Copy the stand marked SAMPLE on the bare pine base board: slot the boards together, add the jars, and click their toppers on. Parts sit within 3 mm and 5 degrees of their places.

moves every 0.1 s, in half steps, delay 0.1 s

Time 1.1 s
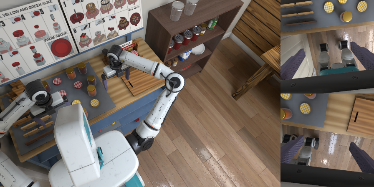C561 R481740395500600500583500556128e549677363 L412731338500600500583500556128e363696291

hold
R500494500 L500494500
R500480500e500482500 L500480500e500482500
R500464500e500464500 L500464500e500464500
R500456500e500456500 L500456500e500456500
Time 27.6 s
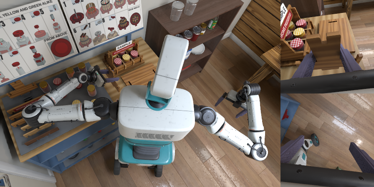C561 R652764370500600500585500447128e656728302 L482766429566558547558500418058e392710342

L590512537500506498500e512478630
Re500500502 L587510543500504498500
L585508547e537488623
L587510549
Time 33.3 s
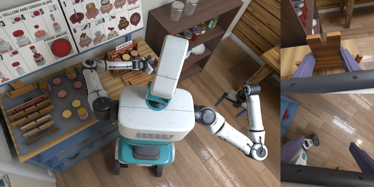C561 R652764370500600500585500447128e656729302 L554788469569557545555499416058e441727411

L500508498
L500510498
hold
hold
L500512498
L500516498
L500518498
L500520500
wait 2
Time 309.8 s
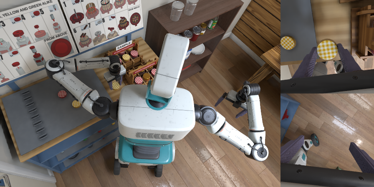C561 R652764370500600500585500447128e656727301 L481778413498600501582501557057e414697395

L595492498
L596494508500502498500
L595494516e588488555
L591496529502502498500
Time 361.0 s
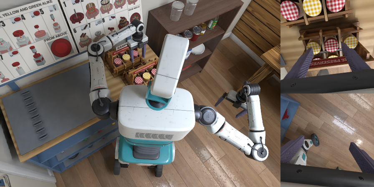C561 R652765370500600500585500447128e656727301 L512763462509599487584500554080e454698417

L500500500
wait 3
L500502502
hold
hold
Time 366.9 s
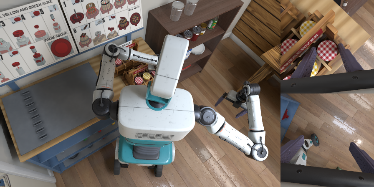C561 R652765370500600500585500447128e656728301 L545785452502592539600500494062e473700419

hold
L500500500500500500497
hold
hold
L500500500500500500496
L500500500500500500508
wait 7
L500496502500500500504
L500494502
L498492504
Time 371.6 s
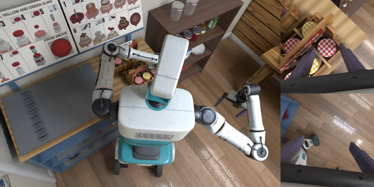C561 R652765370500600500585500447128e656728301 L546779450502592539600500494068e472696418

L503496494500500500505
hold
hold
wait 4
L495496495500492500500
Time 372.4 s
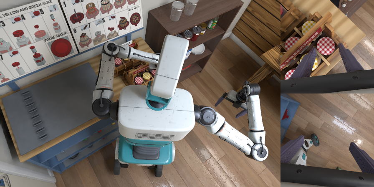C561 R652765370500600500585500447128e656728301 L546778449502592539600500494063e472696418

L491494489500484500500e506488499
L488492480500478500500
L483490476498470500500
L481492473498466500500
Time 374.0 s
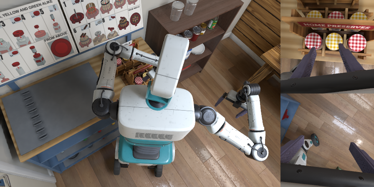C561 R652765370500600500585500447128e656727301 L528775433470592526567501575063e476694418

L470502484502468502500e494498499
L467508490502468502500
L464510498501468504500
L470510500501476504500
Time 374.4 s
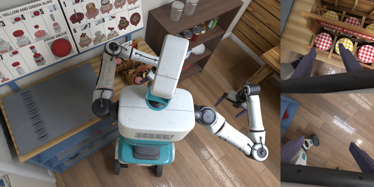C561 R652765370500600500585500447128e656728301 L521777430463591519546500589063e474695418

L480508502502486502500
L488506501500492502500
L492502501500494502500
hold
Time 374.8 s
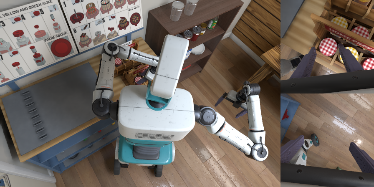C561 R652765370500600500585500447128e656728301 L517778430459590515536501593063e473696418

hold
L500500500
hold
L500502500
L500504502500498498500
L499508506500496498500
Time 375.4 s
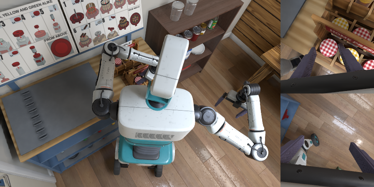C561 R652765370500600500585500447128e656728301 L516778430459590515535500594063e472696418

L499510506500494500500
L498512504
L498510502
L496510503
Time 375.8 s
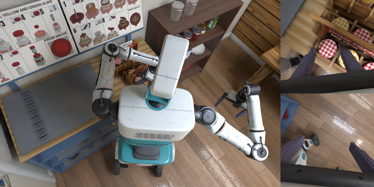C561 R652765370500600500585500447128e656728301 L516781431459590514533500594063e473698419

L496510503
L496512501
L496510501
L496510501
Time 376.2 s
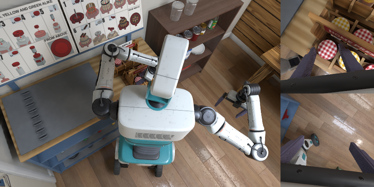C561 R652765370500600500585500447128e656728301 L515783432459590514533500594063e472699419

L496510501
L496508500
L498504500
hold
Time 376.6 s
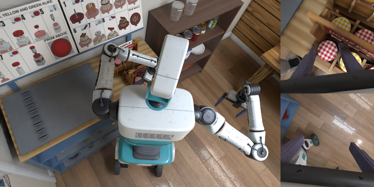C561 R652765370500600500585500447128e656728301 L514785432459590514533500594063e471700419

hold
L500500500500500500497
L500500500500500500496
L500500500500500500508
hold
L500500500500500500497
hold
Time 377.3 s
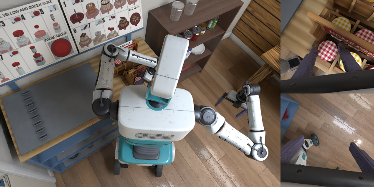C561 R652765370500600500585500447128e656728301 L514785432459590514533500594061e471700419

hold
hold
hold
hold
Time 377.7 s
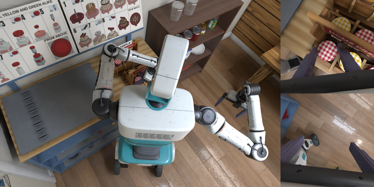C561 R652765370500600500585500447128e656728301 L514785432459590514533500594057e471700419

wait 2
L500496500500500500494
L498494502
L496494503
L496496501
L498496502
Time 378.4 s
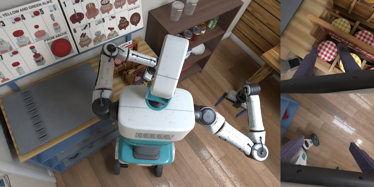C561 R652765370500600500585500447128e656728301 L514784432459590514533500594057e471699419

hold
hold
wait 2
L500502498
hold
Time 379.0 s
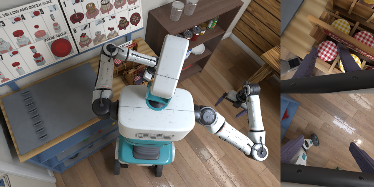C561 R652765370500600500585500447128e656728301 L513784433459590514533500594057e470699419

L500502500
L500502500
hold
hold
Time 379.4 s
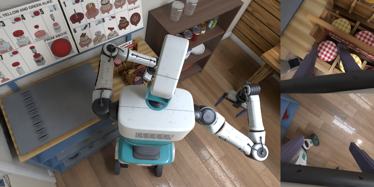C561 R652765370500600500585500447128e656728301 L513785432459590514533500594057e471700419

L500500500500500500514
L500500500500500500505
hold
hold
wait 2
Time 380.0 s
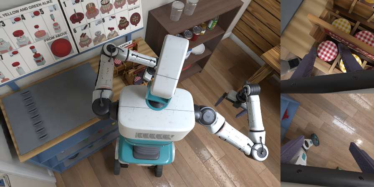C561 R652765370500600500585500447128e656728301 L513785432459590514533500594062e471700419

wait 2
L504494500
L506488499
L509484495
L511482493e508484499
L514476488
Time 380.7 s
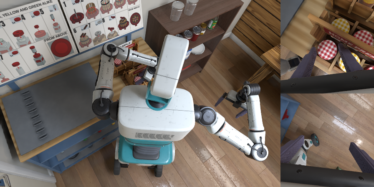C561 R652765370500600500585500447128e656727301 L515782432459590514533500594062e472698419

L516474484
L512482487
hold
L500500500
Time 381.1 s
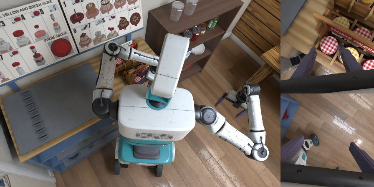C561 R652765370500600500585500447128e656727301 L518778429459590514533500594062e474696418

hold
L500500498
L502492486499504496500
L499484472495512491500
L491478459494518485500
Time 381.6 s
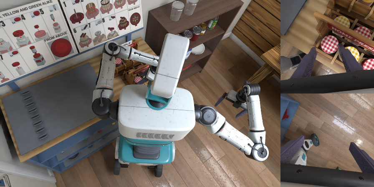C561 R652765370500600500585500447128e656727301 L518777427461591514535500594062e471695418

L482476449492522481504
L466480451490524481500
L449484455486524480509
L434488462486520480500
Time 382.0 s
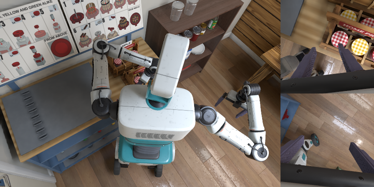C561 R652765370500600500585500447128e656727301 L512772417477596514551500586070e452692416

L422492466486518482506
L417492470484518482500e367510433
L415492473486516484514
L409488489489514489500
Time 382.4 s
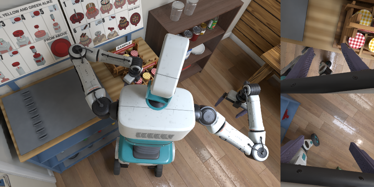C561 R652765370500600500585500447128e656727301 L495770410493600506563500578087e422695402

L405484506491512493511
L405486521493510495500
L408486527492510497513
L408488527494512497500
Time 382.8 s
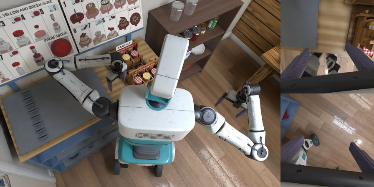C561 R652765370500600500585500447128e656727301 L475767412500600501570500572112e404699382

L409488521495512495505
L408488509496510498500
L407490501498508500506
L408492493498508502500
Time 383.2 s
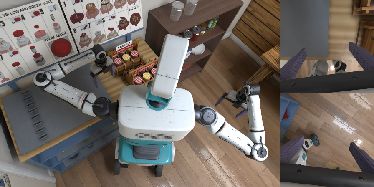C561 R652765370500600500585500447128e656727301 L455764415503600497575500566125e396703366

L413492489498506502500
L429494489500504500500
L447496491500504500500
L472498495
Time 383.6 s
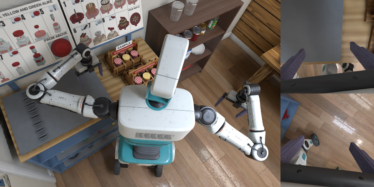C561 R652765370500600500585500447128e656727301 L437763413504600496578499562126e393706354

hold
L500500500
hold
hold
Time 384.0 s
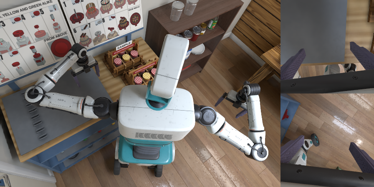C561 R652765370500600500585500447128e656727301 L435762413503600496579500562126e393706353

hold
hold
hold
hold
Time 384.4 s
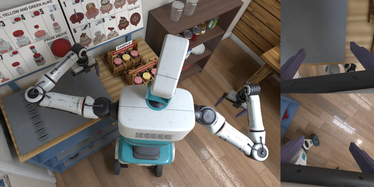C561 R652765370500600500585500447128e656727301 L435762413503600496579500562126e393706353

hold
hold
hold
hold
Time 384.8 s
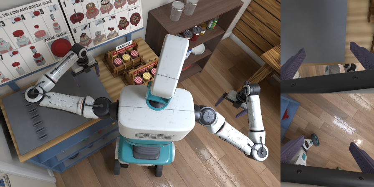C561 R652765370500600500585500447128e656727301 L435762413503600496579500562126e393706353

done
